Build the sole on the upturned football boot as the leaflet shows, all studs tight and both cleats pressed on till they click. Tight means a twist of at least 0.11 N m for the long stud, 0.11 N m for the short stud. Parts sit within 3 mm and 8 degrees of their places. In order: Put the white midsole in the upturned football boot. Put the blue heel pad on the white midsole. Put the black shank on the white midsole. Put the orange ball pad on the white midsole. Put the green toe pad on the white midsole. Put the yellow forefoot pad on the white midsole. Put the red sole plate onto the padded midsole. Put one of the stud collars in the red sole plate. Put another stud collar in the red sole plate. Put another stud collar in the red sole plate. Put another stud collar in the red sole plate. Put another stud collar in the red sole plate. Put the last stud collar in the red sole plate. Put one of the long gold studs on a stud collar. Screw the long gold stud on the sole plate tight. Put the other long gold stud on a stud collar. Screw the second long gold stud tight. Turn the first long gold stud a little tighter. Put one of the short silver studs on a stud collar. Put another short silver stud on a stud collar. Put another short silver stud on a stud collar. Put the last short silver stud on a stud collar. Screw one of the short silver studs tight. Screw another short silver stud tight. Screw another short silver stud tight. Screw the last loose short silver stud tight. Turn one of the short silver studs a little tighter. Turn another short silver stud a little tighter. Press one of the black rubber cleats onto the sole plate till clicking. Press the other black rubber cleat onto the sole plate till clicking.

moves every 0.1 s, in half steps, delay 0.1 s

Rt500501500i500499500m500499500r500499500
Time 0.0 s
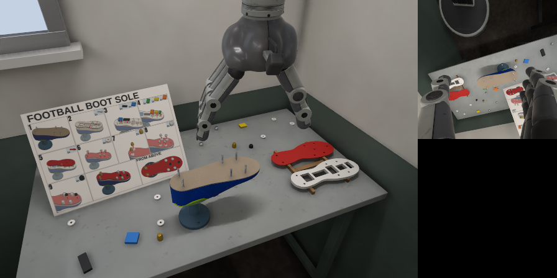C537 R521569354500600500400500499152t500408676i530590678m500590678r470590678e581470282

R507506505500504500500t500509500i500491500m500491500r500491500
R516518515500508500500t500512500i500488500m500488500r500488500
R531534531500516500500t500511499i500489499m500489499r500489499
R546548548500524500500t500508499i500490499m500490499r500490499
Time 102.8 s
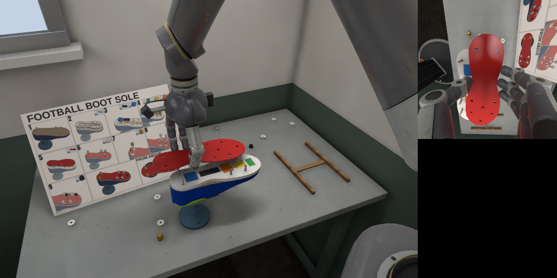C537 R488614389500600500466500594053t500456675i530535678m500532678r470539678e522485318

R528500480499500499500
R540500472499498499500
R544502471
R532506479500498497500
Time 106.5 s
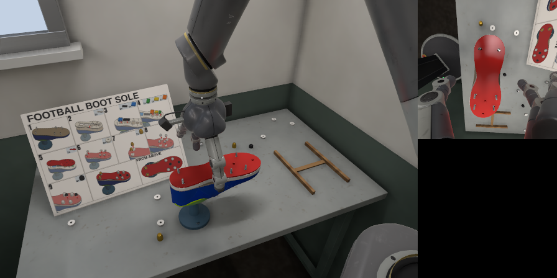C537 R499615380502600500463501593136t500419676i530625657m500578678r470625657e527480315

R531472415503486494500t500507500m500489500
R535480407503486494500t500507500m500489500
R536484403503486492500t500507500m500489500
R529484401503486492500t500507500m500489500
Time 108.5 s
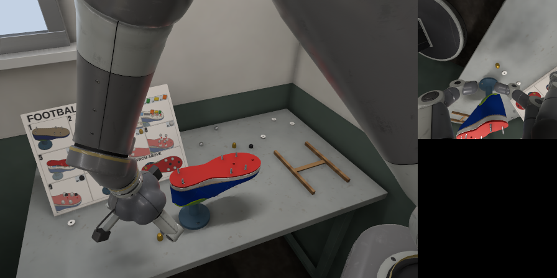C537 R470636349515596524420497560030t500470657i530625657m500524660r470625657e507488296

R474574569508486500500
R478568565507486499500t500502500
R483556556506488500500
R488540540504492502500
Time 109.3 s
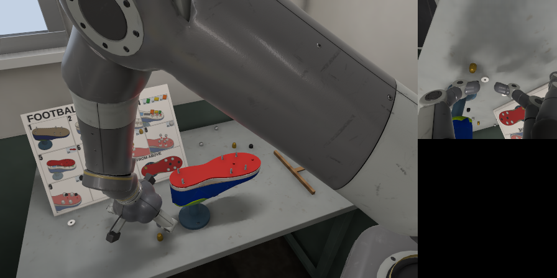C537 R463656368513594532413495549027t500474658i530625657m500524660r470625657e491509306

hold
hold
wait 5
R505510506
R509520510
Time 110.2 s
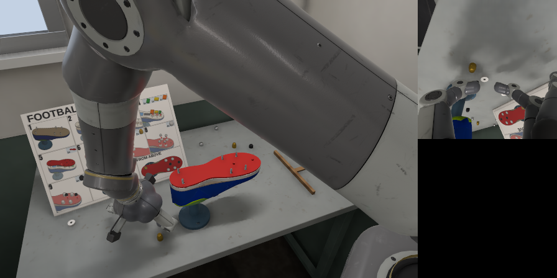C537 R463656368512594532413495549027t500474658i530625657m500524660r470625657e491509306

R514528512
R514530512
R509524510
R504516507
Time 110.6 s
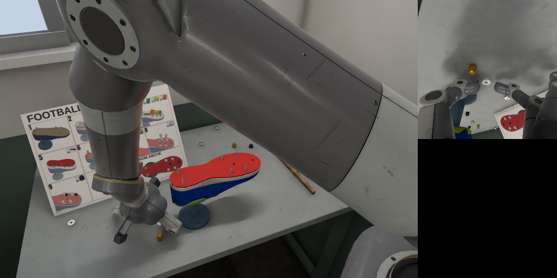C537 R465661370513594532413495549027t500474658i530625657m500524660r470625657e489513308

hold
hold
R501500499
hold
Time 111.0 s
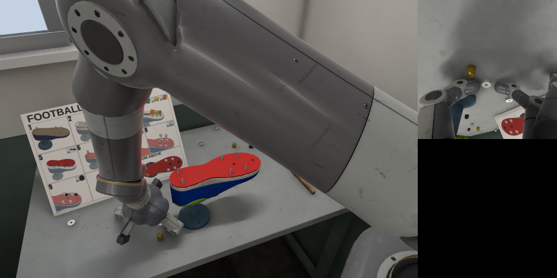C537 R465664371512594532413495549027t500474658i530625657m500524660r470625657e488514309

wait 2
Rt500505500m500495500
R499500499
Rm500495500
Rt500504500m500495500
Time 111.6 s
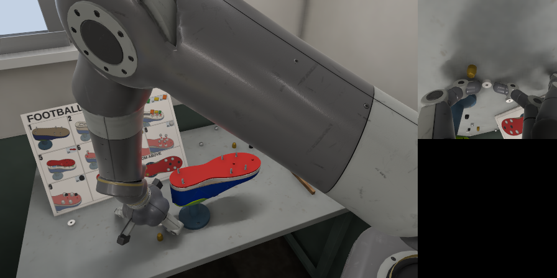C537 R466664371512594532413495549021t500477658i530625657m500520660r470625657e488514309

Rm500495500
Rt500503500m500495500
Rt500504500m500494500
Rt500500499i500499501m500498499
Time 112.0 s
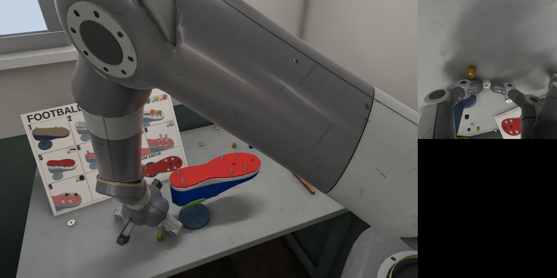C537 R465664371512594532413495549013t500480658i530625657m500516661r470625657e488514309

Rt500502498i500495505m500495497r500497503
Rt500502497i500493506m500495496r500493506
Rt500504497i500493506m500494497r500492507
Rt500505498i500492506r500492506
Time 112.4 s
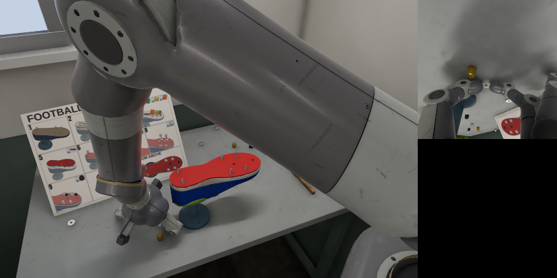C537 R465664371512594532413495549012t500479658i530623659m500514660r470623658e488514309

Ri500492506r500492506
Rr500493505
Ri500492506r500492505
Rm500493497r500492505
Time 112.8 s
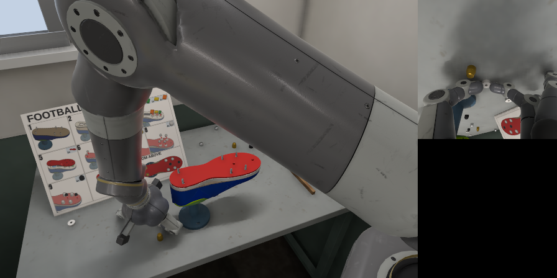C537 R465664371512594533413494549012t500480658i530618662m500514660r470612667e488514309

Rr500493504
Ri500492506r500493504
hold
Rr500495503
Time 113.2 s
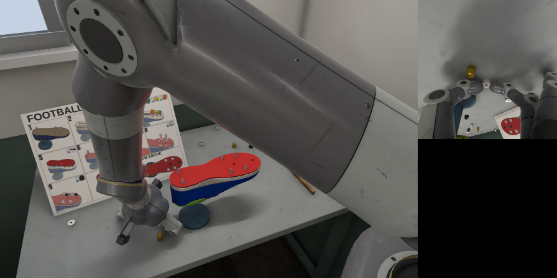C537 R465663371511594533413494549011t500480658i530617663m500514661r470603672e488514309

hold
R503496500
R503484500
R499464499500498497500i500492506
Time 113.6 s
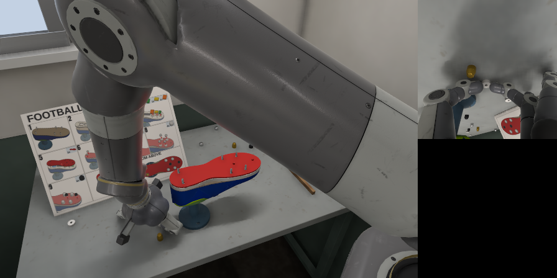C537 R465663371511594533413494549011t500480658i530616664m500514661r470599675e489513309

R496442496500496497500i500492505
R496422490499496499500
R496408487499494499500i500498501
R492402488500492500500i500497502
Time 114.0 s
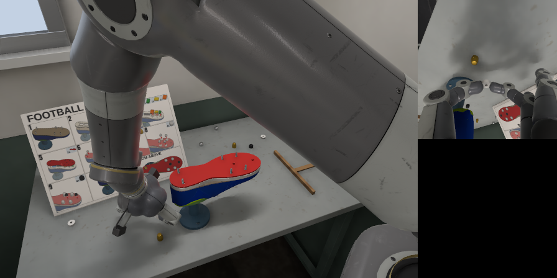C537 R465651370511594533412495546011t500480658i530605672m500514661r470599675e494504306

R492404488500492500500i500496502
R500404497500492497500
R519406510500494497500
R538420527500494500500i500498501
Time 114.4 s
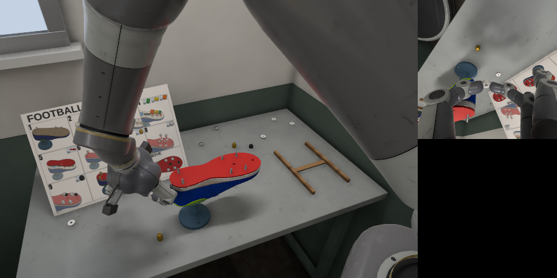C537 R464630368509594534409495540011t500480658i530601674m500514661r470599675e506490302

R557442545500492500500i500497501
R561466553499494499500
R554486548499496499500
R539496537501496499500i500497501
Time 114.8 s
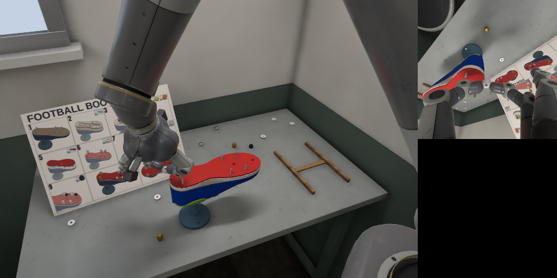C537 R475616376507594534407494535011t500480658i530598675m500514661r470599675e519481304

R526500523
R515500511
R507500505500500500500
R501500501
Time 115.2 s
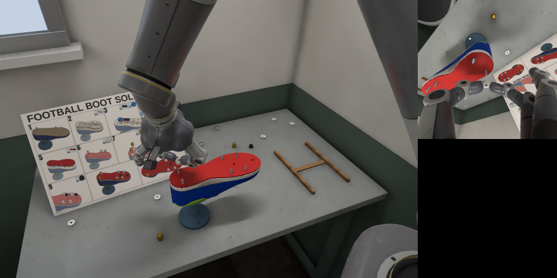C537 R481616382507594534406495534011t500480658i530596676m500514661r470599675e522481306

hold
hold
hold
hold
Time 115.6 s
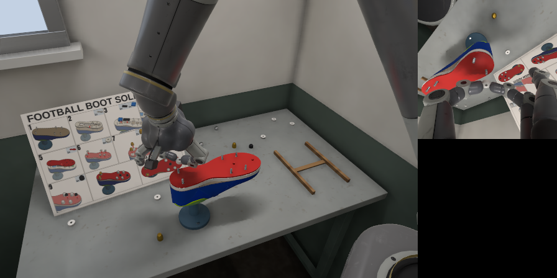C537 R481616382507594534406495534011t500480658i530595676m500514661r470599675e522481306

R497502497
R496504493
R496506493
R496504493
R496504493
